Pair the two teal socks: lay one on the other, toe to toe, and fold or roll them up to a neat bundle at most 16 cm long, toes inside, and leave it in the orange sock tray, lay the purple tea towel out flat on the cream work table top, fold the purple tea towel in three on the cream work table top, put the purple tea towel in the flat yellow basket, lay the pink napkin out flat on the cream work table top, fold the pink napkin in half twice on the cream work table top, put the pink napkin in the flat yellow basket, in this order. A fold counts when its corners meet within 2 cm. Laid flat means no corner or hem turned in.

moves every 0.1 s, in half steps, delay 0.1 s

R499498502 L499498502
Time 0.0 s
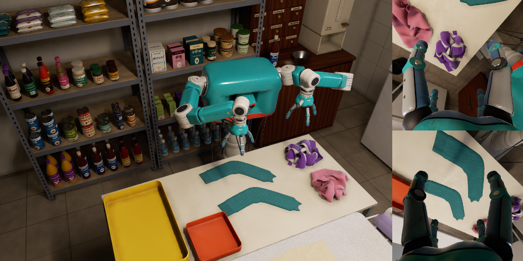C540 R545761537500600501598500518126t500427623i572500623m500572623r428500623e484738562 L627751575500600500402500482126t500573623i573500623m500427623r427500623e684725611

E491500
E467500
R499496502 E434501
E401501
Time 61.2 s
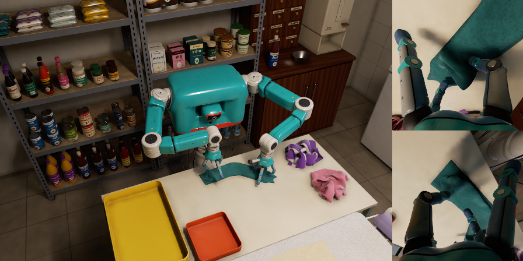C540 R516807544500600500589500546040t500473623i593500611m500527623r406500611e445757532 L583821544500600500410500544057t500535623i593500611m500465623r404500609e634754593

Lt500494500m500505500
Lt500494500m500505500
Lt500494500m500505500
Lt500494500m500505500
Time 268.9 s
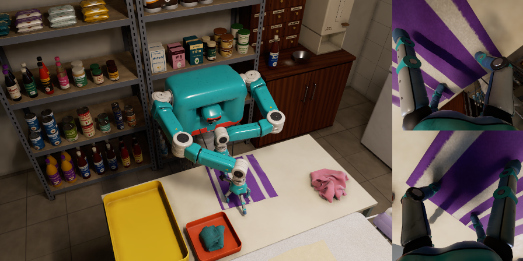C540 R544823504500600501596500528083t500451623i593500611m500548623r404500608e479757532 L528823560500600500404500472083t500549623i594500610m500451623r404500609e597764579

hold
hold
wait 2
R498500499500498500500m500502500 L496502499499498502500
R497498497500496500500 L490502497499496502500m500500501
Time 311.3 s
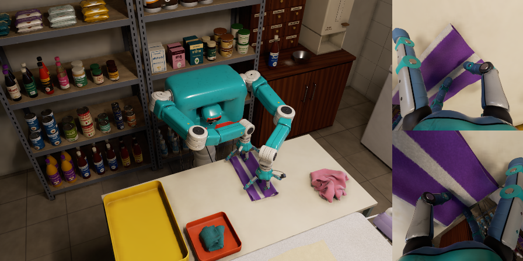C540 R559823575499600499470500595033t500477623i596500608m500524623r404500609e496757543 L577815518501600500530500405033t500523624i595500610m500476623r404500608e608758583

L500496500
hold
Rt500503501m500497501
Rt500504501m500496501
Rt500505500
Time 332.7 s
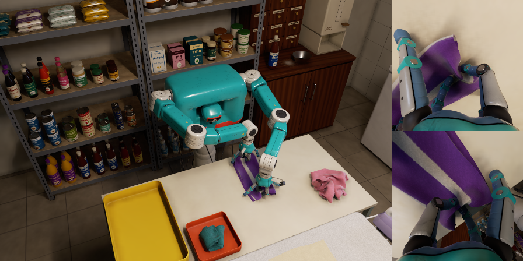C540 R561817566499600500470500595003t500493621i575500622m500509621r424500621e495753541 L576823515499600504530504405021t500516623i593500611m500481624r407500612e601762581

Lt500495500m500506500
R499498502 Lt500495500m500506500
Lt500495500m500506500
Lt500495500m500507500
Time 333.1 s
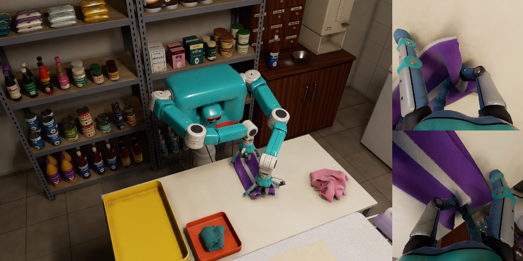C540 R561818566499600499470500595003t500493621i575500622m500509621r424500621e495753541 L576823515499600504530504405011t500510624i593500611m500486624r407500612e601762581

Lt500494499m500507499
Lt500493499m500502499
Lt500495499m500503498
Lt500494497i502500498m500510496r497500498
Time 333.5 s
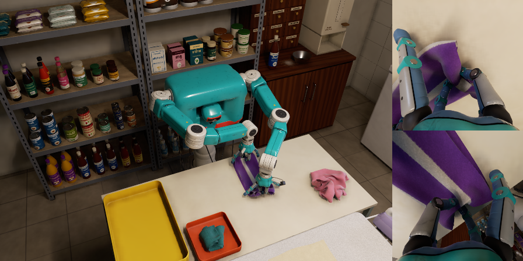C540 R561818566499600500470500595003t500493621i575500622m500509621r424500621e495753541 L576823515499600504530504405007t500507625i594500611m500487624r407500612e601762581

Lt500491494i499500500m500516493r500500499
Lt500491494i496500503m500516492r503500503
Li495500504r505500504
Li496500503r505500504
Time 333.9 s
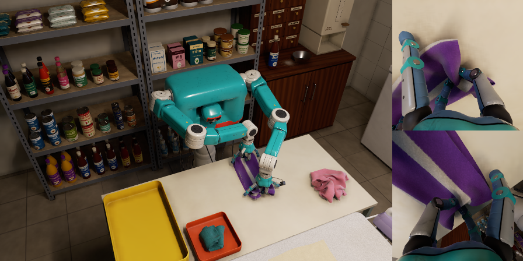C540 R561818566499600500470500595003t500493621i575500622m500509621r424500621e495753541 L576823515499600504530504405002t500507624i589500615m500491623r408500612e601762581

Lr505500504
Li498500501r506500504
R500494500 L499496504r505500504
R501490498 L498488506i498500501r503500502
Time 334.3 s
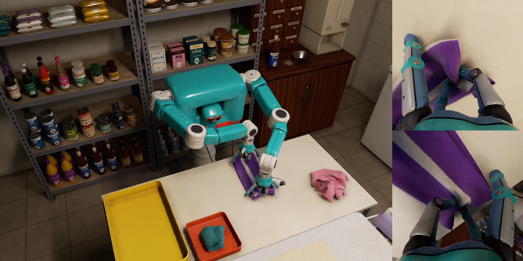C540 R561817566499600500470500595003t500493621i575500622m500509621r424500621e495753541 L576823515499600504530504405002t500507624i585500617m500491623r414500617e601762581

R501484498 L498478506498500499500i497500502r503500502
R501478498 L498468508496500499500i496500502r501500501
R500476500 L497464510496500499500
R499476502 L497464510r499500499
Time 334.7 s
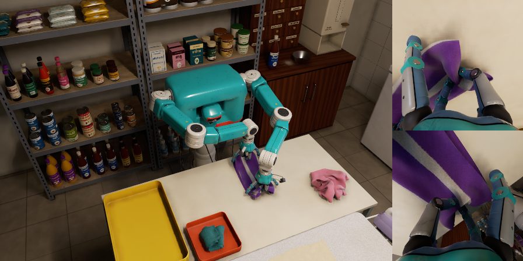C540 R562814565499600499470500595003t500493621i575500622m500509621r424500621e495751541 L576818516500600502530502405002t500507624i581500619m500491623r417500619e604760581

R499474504 L495464509i497500501r499500499
R497472503 L497464510498500499500i497500502
R497474503 L497464512i496500502
R496476505 L498464514
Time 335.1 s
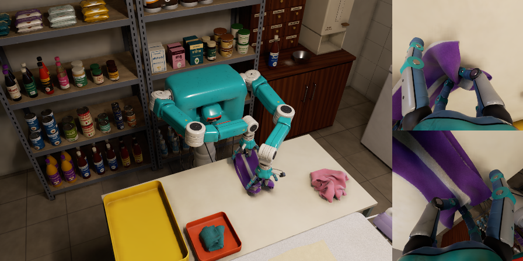C540 R561808566499600499470500595003t500493621i575500622m500509621r424500621e494748541 L576810518500600501530501405002t500507624i578500621m500491623r420500620e608756582

R496480505 L497468512i499500500
R497482503 L498476508i499500500
R499488502 L499486504
L499492502
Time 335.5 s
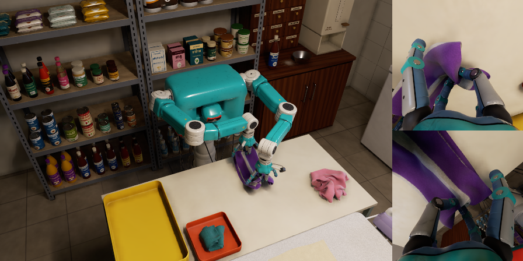C540 R561805566499600499470500595003t500493621i575500622m500509621r424500621e494746540 L575805520500600501530501405002t500507624i575500622m500491623r420500620e610754583

hold
hold
L499498502498500499500
hold
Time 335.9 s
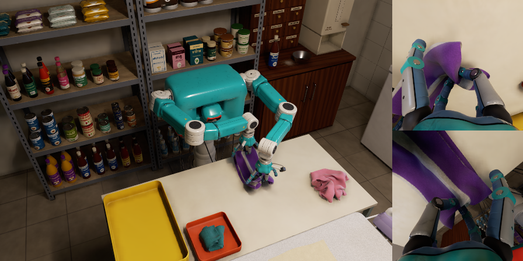C540 R561805566499600500470500595003t500493621i575500622m500509621r424500621e494746540 L575805519500600500530500405002t500507624i575500622m500491623r420500620e610753583

hold
hold
R501488502 L501488502
R503476503500498500500 L505478504500498500500
R505466504 L509468505
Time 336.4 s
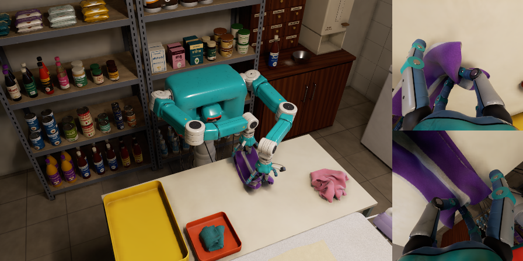C540 R561804566499600500470500595003t500493621i575500622m500509621r424500621e494745541 L576804520500600500530500405002t500507624i575500622m500491623r420500620e611752583

R507462504500498500500 L513462506500498500500
R509460505500498500500e505472506 L513458504
R508458507500498500500 L513456504500498500500
R507458504500498500500 L513456504500496500500
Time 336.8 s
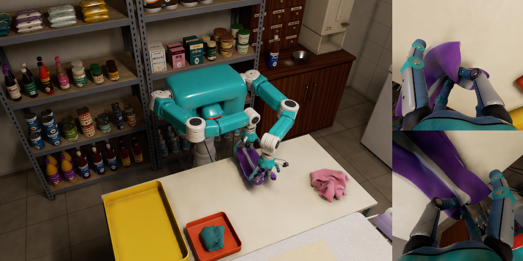C540 R563796567499600500468500595003t500493621i575500622m500509621r424500621e496740542 L578797520500600500531500405002t500507624i575500622m500491623r420500620e613749584

R507458504 L513456504
R507460504500496500500 L513458504501498498500
R508462502 L512460503
R506468502 L510468503500498500500
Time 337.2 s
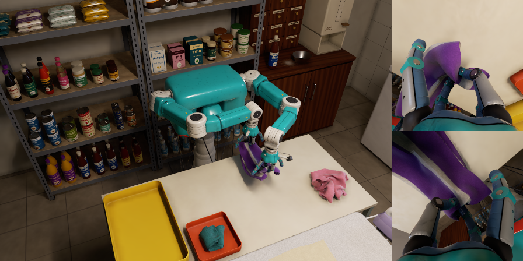C540 R565789567499600500466500594003t500493621i575500622m500509621r424500621e497737543 L581789521501600500533500406002t500507624i575500622m500491623r420500620e614745584

R501476502 L508476502
hold
R500494500
hold
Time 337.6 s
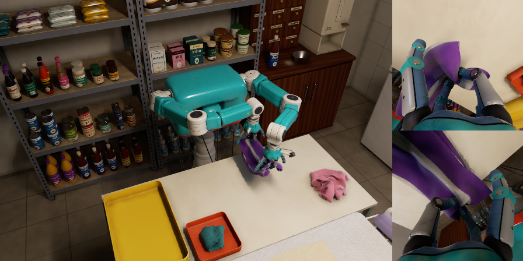C540 R565784567499600500466500594003t500493621i575500622m500509621r424500621e498734544 L583784521500600500534500406002t500507624i575500622m500491623r420500620e614742585

hold
hold
B498500500
B489500500
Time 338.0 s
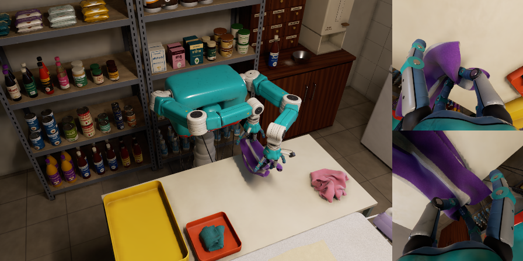C540 R566784567499600500466500594003t500493621i575500622m500509621r424500621e497734544 L583784521501600500534500406002t500507624i575500622m500491623r420500620e614743585

B476500500
B467500500
B467500500
B477500500
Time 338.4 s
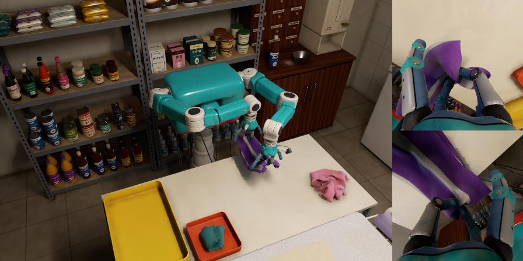C540 R562784576499600500466500594003t500493621i575500622m500509621r424500621e494734553 L579784530501600500534500406002t500507624i575500622m500491623r420500620e611743593

hold
B498500495
B499500489
B499500481
